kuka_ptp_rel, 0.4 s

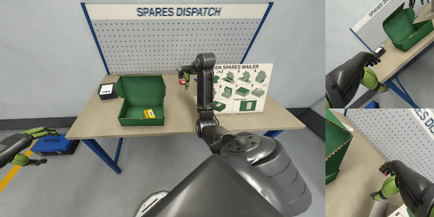R joints 35 29 24 108 18 -104 -3, 488 -482 178, 16 -9 -98, 93 -31 18, 80, tips 15 -1 125, 21 94 125, 4 94 125, -13 96 122, -27 92 108. L joints 36 67 -34 120 81 -40 -5, 471 191 151, 30 -31 -90, -64 64 -43, 80, tips 15 1 124, 21 -94 125, 4 -94 126, -13 -95 122, -27 -96 107. Torso joints 440. Base. Head -35 45. Camera 84 -47 532, 58 -40 -71, -57 -82 0

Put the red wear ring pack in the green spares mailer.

R: PTP_REL {A1 -0.25, A2 0.08, A3 0.47, A4 0.76, A5 0.29, A6 -0.46, A7 -0.03}
R: GRIP(80.0)
L: PTP_REL {A1 -0.38, A2 0.68, A3 0.28, A4 0.81, A5 -0.11, A6 0.39, A7 0.47}
L: GRIP(79.5)
SET_base({forward 87.8, left -12.1, turn_left 1.88})
